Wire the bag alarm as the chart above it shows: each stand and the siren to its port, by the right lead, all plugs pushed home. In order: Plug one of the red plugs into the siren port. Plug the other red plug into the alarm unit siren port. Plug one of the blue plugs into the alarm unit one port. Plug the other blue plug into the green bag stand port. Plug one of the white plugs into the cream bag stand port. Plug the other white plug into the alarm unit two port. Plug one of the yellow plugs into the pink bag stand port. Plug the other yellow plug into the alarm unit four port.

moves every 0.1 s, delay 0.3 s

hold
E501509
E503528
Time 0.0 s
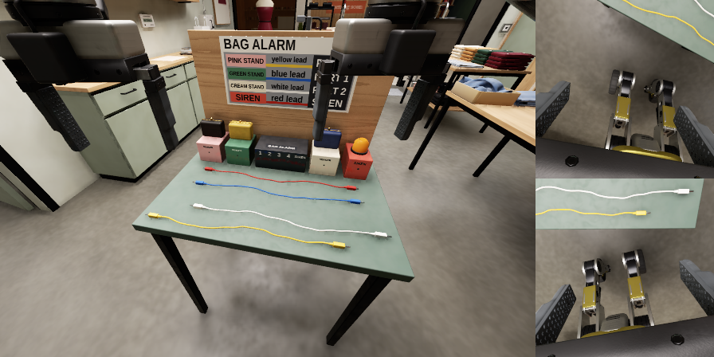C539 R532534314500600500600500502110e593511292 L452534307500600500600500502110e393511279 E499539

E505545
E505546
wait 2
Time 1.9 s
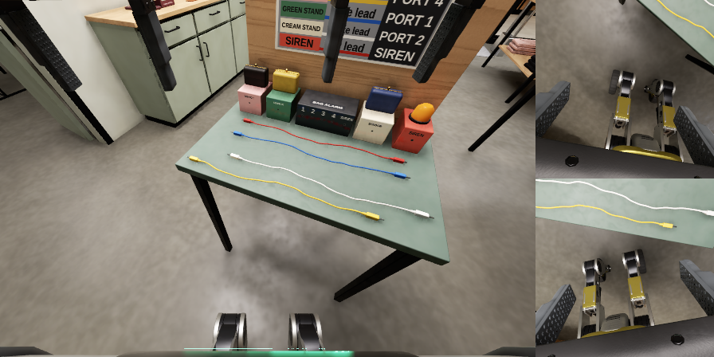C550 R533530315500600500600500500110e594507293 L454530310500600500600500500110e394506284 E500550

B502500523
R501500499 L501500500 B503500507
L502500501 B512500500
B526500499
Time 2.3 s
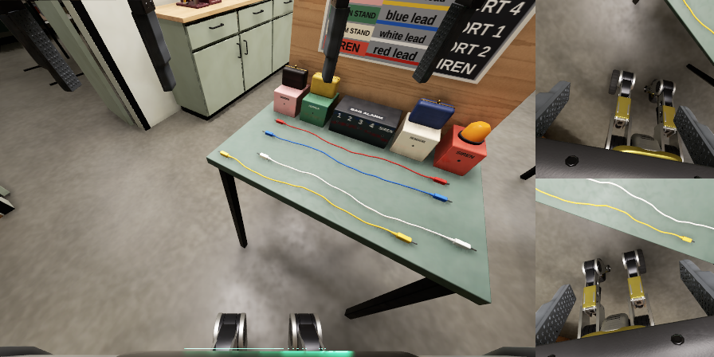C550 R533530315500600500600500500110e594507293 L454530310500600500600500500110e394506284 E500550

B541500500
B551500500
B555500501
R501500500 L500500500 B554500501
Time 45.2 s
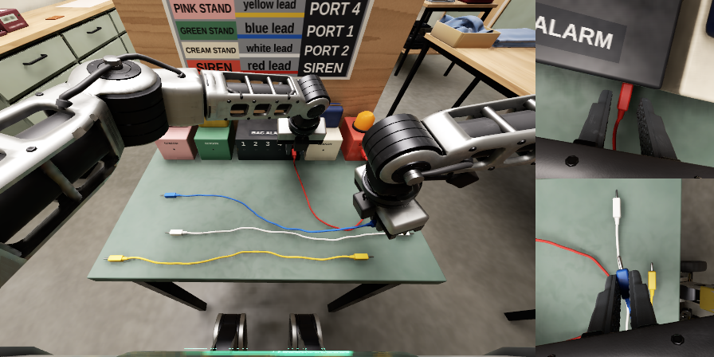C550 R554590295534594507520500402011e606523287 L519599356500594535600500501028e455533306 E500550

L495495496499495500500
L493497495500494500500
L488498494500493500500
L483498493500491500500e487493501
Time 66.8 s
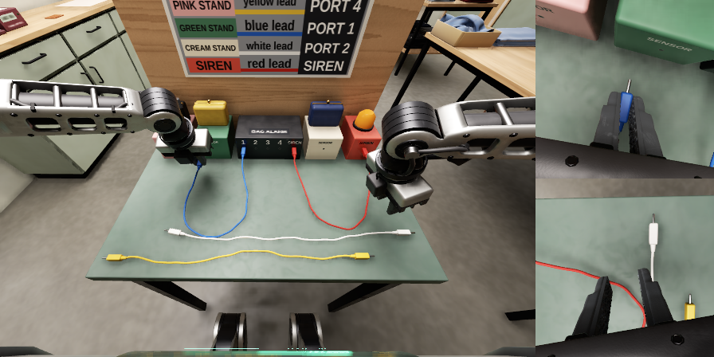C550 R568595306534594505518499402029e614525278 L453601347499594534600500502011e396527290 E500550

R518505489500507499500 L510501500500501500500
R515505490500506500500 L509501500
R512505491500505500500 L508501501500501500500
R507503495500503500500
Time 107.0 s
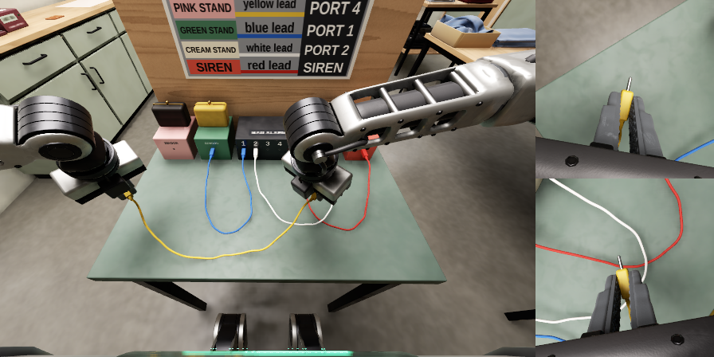C550 R524589315523594525574499433011e582523302 L423588315477594526574500567011e376525263 E500550

R484502523500484500500 L506502524500516500500
R483504523500484500500 L506505525501516500500
R484506524500485501500 L506507524501516500500
R485508523500485501500 L505509523500515500500
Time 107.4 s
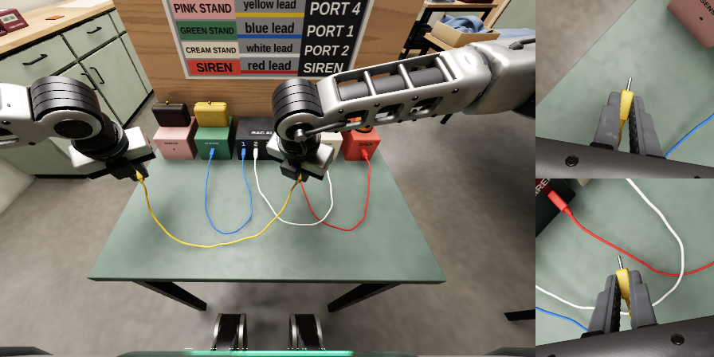C550 R517588326517594530589499453011e578522304 L426588326484594530589500546011e378524267 E500550

R487510521501486500500 L505510522500514500500
R488511519501487500500 L504511520500512500500
R491510516500489500500 L502511516500510500500
R494510513500491500500 L502510513501509500500
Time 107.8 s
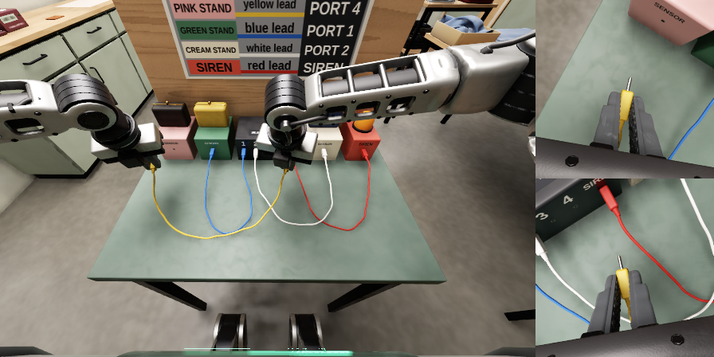C550 R510592336509594533597500475011e574525305 L428591336491594533597500524011e380525271 E500550

R496510511500492501500 L502509510501508500500
R497509510500494501500 L501509508500507500500
R498509508500495500500 L501509507500505500500
R498509506500495500500 L501508506500504499500
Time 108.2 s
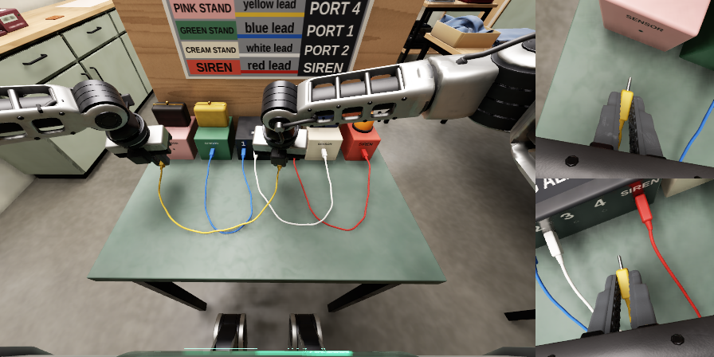C550 R507596342504594534599500490011e573528306 L429596342496594535600500510011e382527274 E500550

R499509505500496500500 L500507505500504500500
R499508505500497500500 L500507504500504500500
R498507504500498500500 L500507503
R498507503500498500500 L501506503500501500500
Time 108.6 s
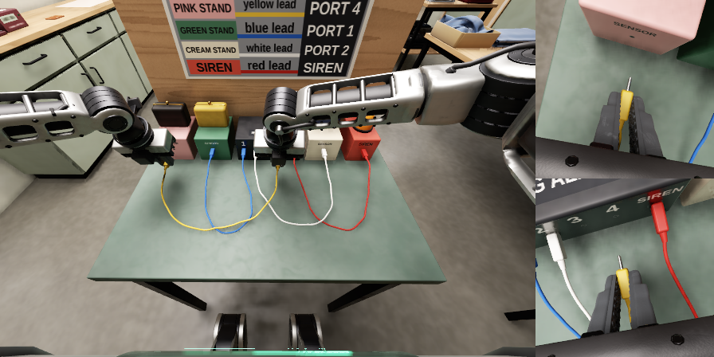C550 R506600345501594534600500497011e572530306 L430600345499594534600500502011e383528276 E500550

L501503501500501500500
R500501500 L500501500
hold
hold
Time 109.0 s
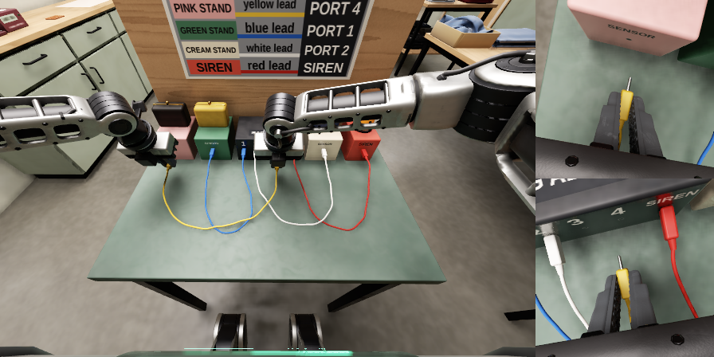C550 R505603346500594534600500500011e571532306 L430602346500594534600500500011e383529276 E500550

R502499503 L498500503
R504498506 L496500507
R504498509501501500500 L496500509
R504498510 L496500511
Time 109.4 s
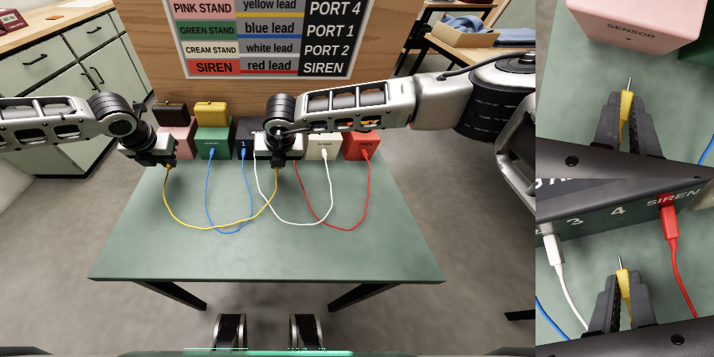C550 R506603347500594534600500500011e571532306 L429602347500594534600500500011e383530277 E500550

R503498510 L496500511
R503499510e501500500 L497500511e505497506
R501500509 L499499510
R500500507 L500498508
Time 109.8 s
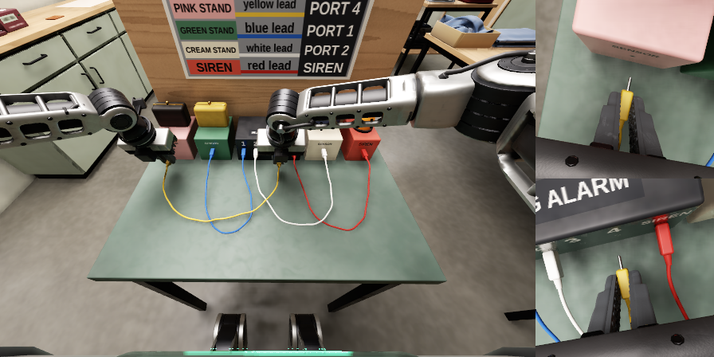C550 R507602351501594535600500499011e571531306 L428602351500594534600500500011e385530278 E500550

hold
hold
R500500500
hold
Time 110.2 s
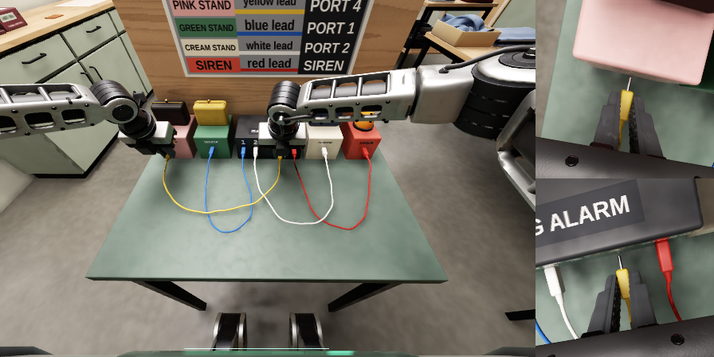C550 R508601354501594535600500499011e571530306 L427601355500594534600500499011e386528280 E500550

hold
R501501500
hold
R501501501
R501501502
R500501503
R500500502
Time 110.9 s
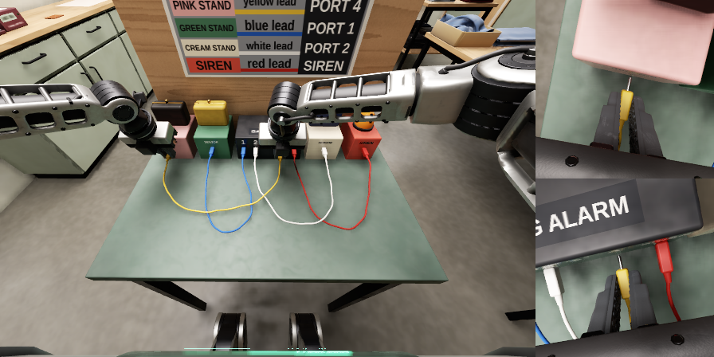C550 R508601354501594535600500499011e571531306 L427601355500594534600500500011e386528280 E500550

R500500502
R500500503
R500500503
R501501504
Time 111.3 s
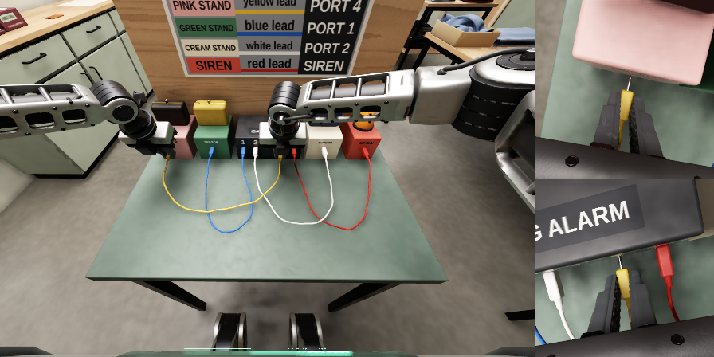C550 R508601355501594535600500499011e571531306 L427601355500594534600500500011e386528280 E500550

hold
R501501502
R501501503
hold
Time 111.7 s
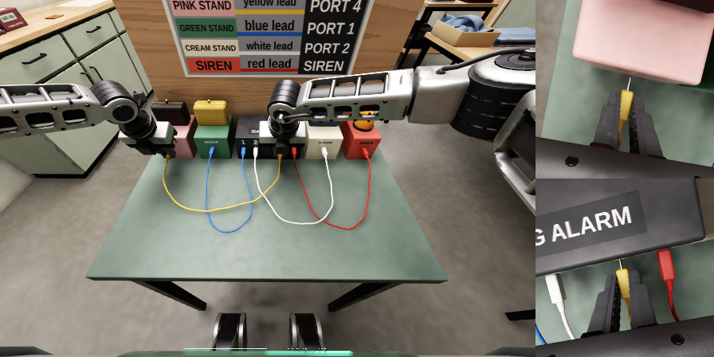C550 R508601356500594535600500499011e570531306 L427601355500594534600500500011e386528280 E500550

R501501503
R501501503
R501501503
R501501503
R501501504
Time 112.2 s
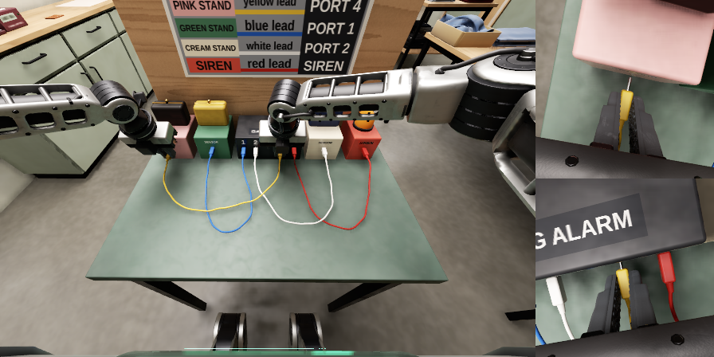C550 R508601357500594535600500499011e570531306 L427601355500594534600500500011e386528280 E500550

R501501505
R501501505
R501501506 L500501501
hold
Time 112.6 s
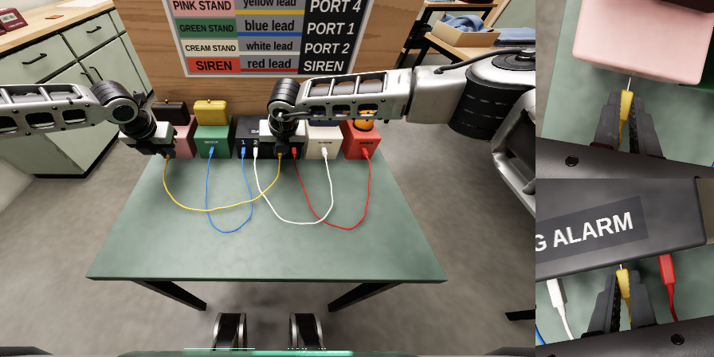C550 R508601357500594534600500499011e570531306 L427601355500594534600500500011e386528280 E500550

R501501507
R501501508
R501501508
hold
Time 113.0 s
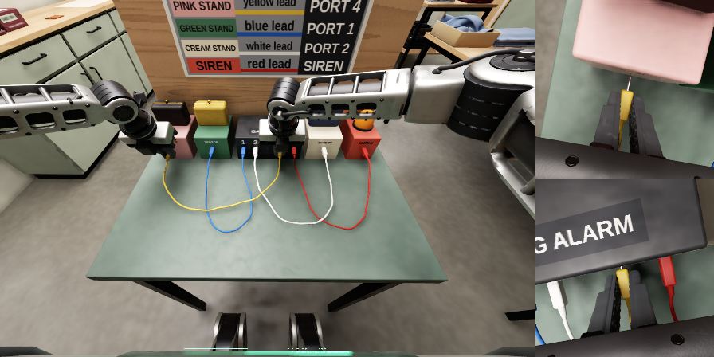C550 R508601358501594534600500499011e569531307 L427601355500594535600500500011e386528281 E500550

R501501507
R501501508
R501501509
R501502510
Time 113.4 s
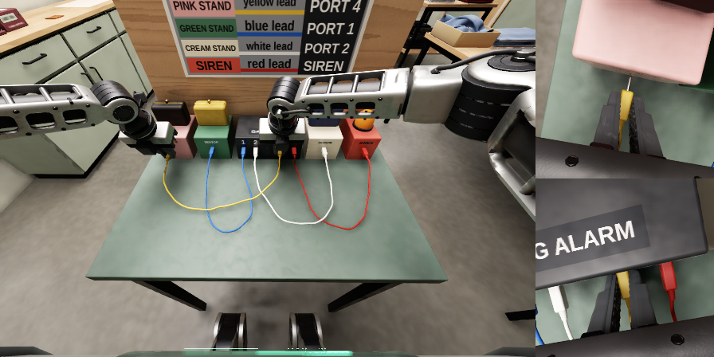C550 R508601359501594534600500499011e569531307 L427601355500594535600500500011e386528281 E500550

hold
R500501501500500500500
R500502501501500500500
hold
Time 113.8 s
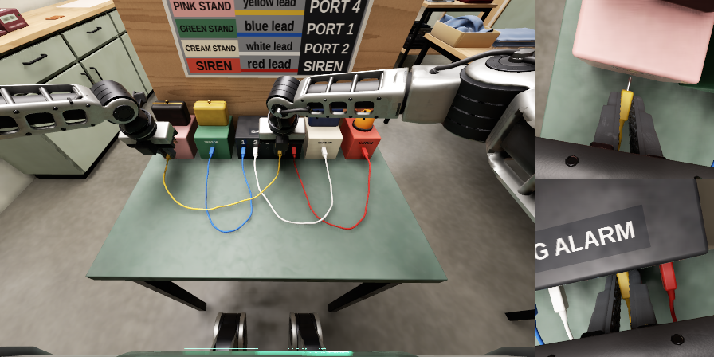C550 R508601359501594533600499499011e568532307 L427601355500594535600500500011e386528281 E500550

R500501502
hold
hold
R500502502501500501500
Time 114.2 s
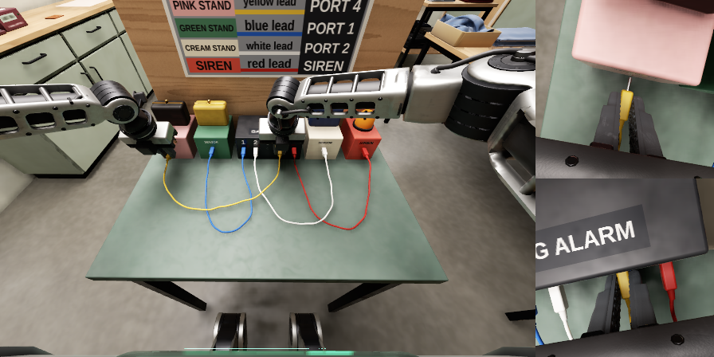C550 R508601358501594534600499499011e569531307 L427601355500594534600500500011e386528281 E500550

L500501501
R501502502501500500500 L500502501
L500502502
hold
L500500502
